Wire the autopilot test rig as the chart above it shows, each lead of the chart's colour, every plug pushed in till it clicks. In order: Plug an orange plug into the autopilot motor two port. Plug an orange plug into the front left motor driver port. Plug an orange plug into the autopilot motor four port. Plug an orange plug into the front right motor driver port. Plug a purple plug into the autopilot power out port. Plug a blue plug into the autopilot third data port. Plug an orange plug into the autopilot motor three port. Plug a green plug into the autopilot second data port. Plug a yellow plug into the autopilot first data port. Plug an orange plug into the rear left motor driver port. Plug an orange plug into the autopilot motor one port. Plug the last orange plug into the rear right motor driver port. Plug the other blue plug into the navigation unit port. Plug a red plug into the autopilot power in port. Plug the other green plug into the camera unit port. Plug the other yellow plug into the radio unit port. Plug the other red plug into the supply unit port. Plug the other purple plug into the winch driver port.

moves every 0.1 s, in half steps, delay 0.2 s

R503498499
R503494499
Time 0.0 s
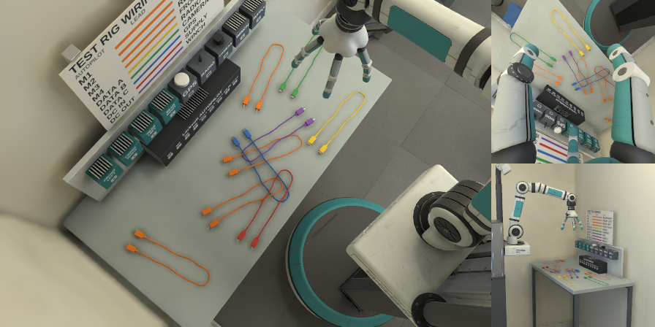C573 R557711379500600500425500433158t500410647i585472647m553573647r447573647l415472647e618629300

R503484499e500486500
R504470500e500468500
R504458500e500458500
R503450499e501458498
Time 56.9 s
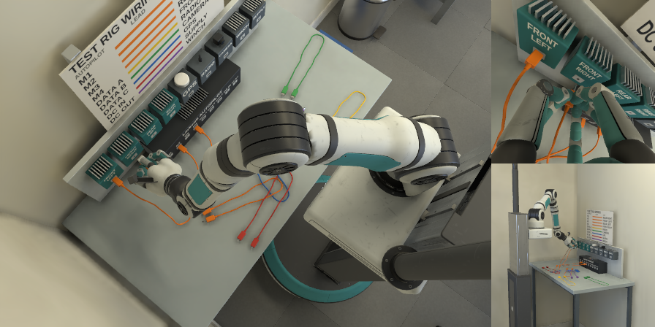C573 R436772331437559551574525562008t500488640i505498636m507508639r497514641l488489641e515641305

R495498506
R497498505
R495496506
R493496510
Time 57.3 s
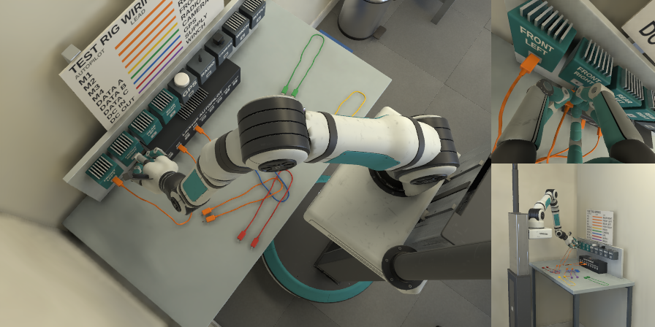C573 R433772333439561551576524561008t500488640i505498636m507508639r497514641l488489641e515641306

R490498511
Rl520515484
hold
hold
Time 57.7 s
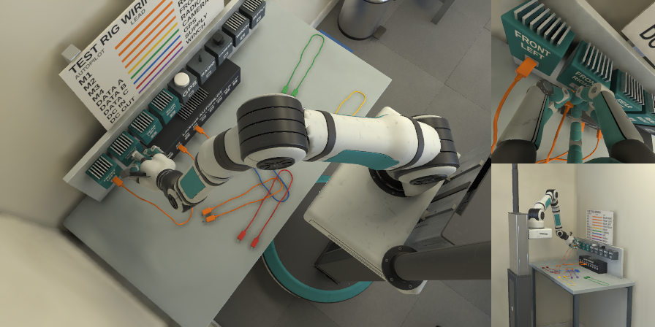C573 R431772334439561551576524561008t500488640i505498636m507508639r497514641l488489641e514642307

hold
R494496508497502496500
R486494515495502493500
R483492516494500495500
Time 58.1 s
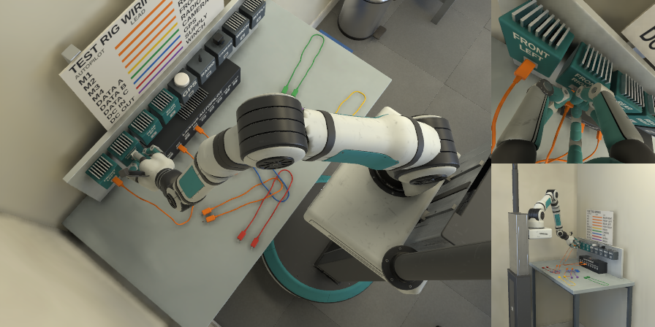C573 R431772335440561551576524560008t500488640i505498636m507508639r497514641l488489641e514642307

R483494516
hold
R488496510500500500500
Ri490504492
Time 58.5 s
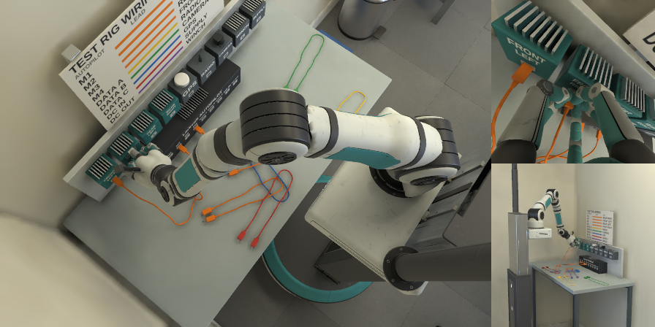C573 R429771336442565549577523559008t500488640i504498636m506508639r497514641l488489641e515641309

hold
R491496509m489486487r508479485l520514484
R497498505t500503498i498501498m494492493r503486491l513511490
R504498500t500491504i513496506m503505502r494499501l497505500
R507496499t500483507i523493511m510515507r486509506l485501505
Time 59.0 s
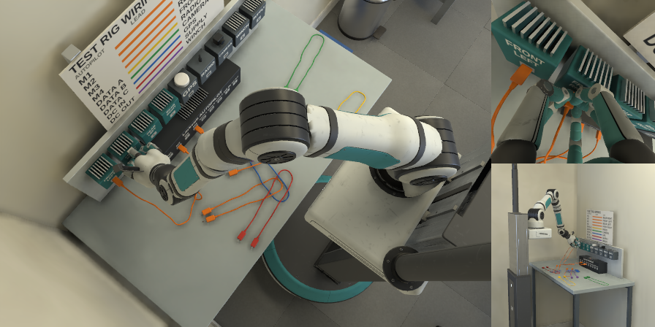C573 R429771336443566549577523559008t500488640i504498636m506508639r497514641l488489641e515641309

R508496497t500483507i525493511m510516507r485511506l483501506
R509496496t500489504i529492511r486512505l482502505
R509494496i528492508r491507502l489501502
R513494493i526492506r498501500l497500500
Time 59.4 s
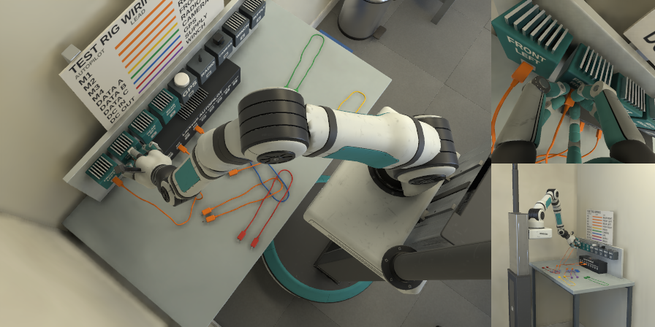C573 R431771335443565549577523559037t500472646i514495642m515521646r485522646l475490646e515640308

R516494490t500499500i524493505m501501500l501500500
R522494487i519494504m501501500
R528488480t500499500l501500500
R538480477i506498501
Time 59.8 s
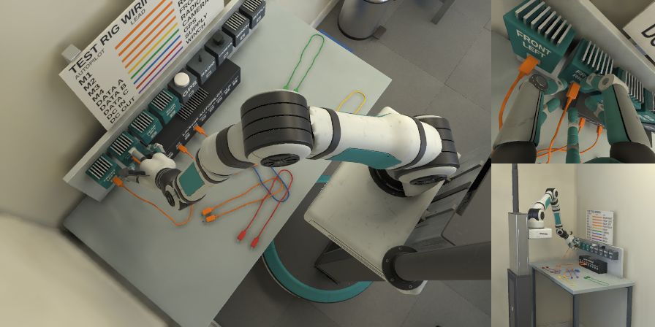C573 R434771333442565549577523559045t500470647i536489648m517524647r481525647l470491647e517638306

R548474480t500498500i491502498m501502500r500501500l499499500
R564472497499500502500t500497500i488503497m502503500r499503500l498499500
R581474521498502504500t500497500i489503497
R594492545498506504500
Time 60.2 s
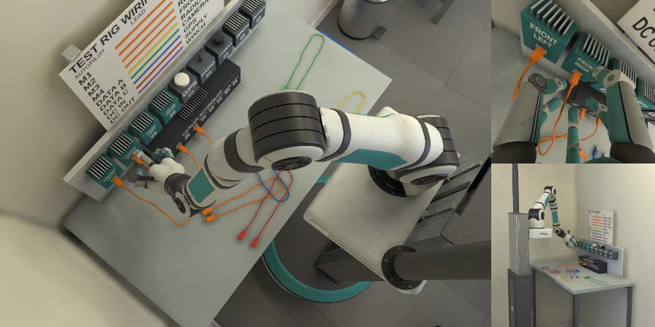C573 R442766328442565549577524559047t500469647i541487649m518525647r481525647l470491647e522631304

R600512559499508502500
R599534556501512498500i498501500
R597548551502516496500
R597558551504516497500
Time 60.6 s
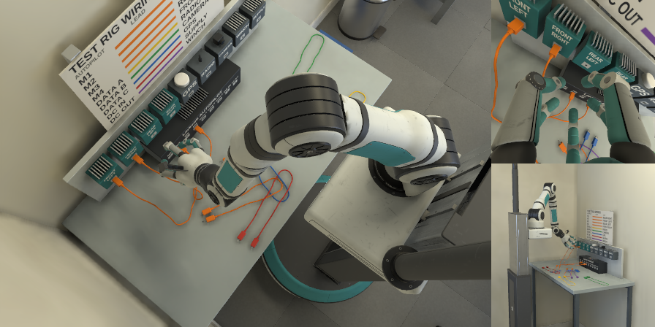C573 R463767338443565551579526556052t500466647i533489647m520528647r480528647l468490647e524628309

R597558553504514497500
R596558555502512496500
R593558556499510497500
R589556554498510499500
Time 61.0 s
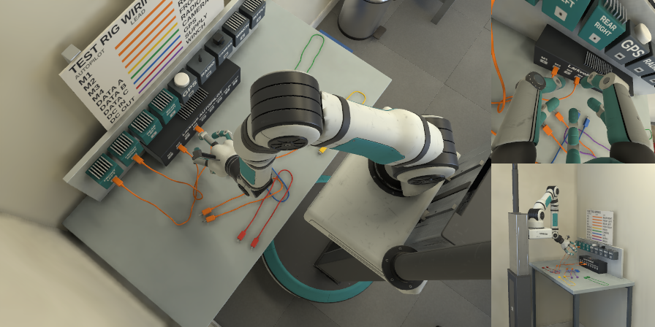C573 R484779350451565558585523547052t500466647i532490647m520528647r480528647l468490647e516638315

R585554549499512502500
R572550543499512502500
R555544537500508500500
R532536530500506500500
